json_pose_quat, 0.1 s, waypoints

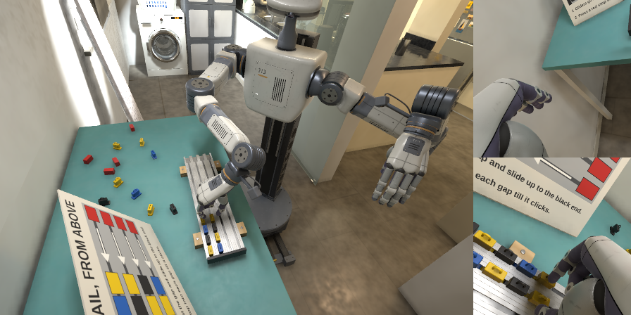R 636 89 62, 0 0 -100, 77 -64 0, 16, tips 15 27 124, 15 71 125, 7 44 68, -10 41 61, -22 39 55. L 407 464 240, 0 0 -100, -100 0 0, 96, tips 15 12 123, 21 -106 124, 4 -106 125, -13 -107 122, -28 -104 102. Base. Camera 973 348 663, -66 -37 -66, -54 84 7
{"right": {"position": [0.636, 0.089, 0.062], "rotation": [0.000, 0.904, 0.427, 0.001], "gripper": 0.016, "thumb": [0.015, 0.027, 0.124], "index": [0.015, 0.071, 0.125], "middle": [0.007, 0.044, 0.068], "ring": [-0.010, 0.041, 0.061], "little": [-0.022, 0.039, 0.055]}, "left": {"position": [0.407, 0.464, 0.240], "rotation": [0.000, -0.707, 0.707, 0.000], "gripper": 0.096, "thumb": [0.015, 0.012, 0.123], "index": [0.021, -0.106, 0.124], "middle": [0.004, -0.106, 0.125], "ring": [-0.013, -0.107, 0.122], "little": [-0.028, -0.104, 0.102]}, "base": [0.000, 0.000, 0.000]}

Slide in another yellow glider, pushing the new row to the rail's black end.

{"right": {"position": [0.621, 0.042, 0.075], "gripper": 0.017, "thumb": [0.015, 0.026, 0.124], "index": [0.014, 0.070, 0.125], "middle": [0.006, 0.044, 0.072], "ring": [-0.010, 0.041, 0.065], "little": [-0.021, 0.039, 0.057]}, "left": {"position": [0.408, 0.463, 0.240]}}
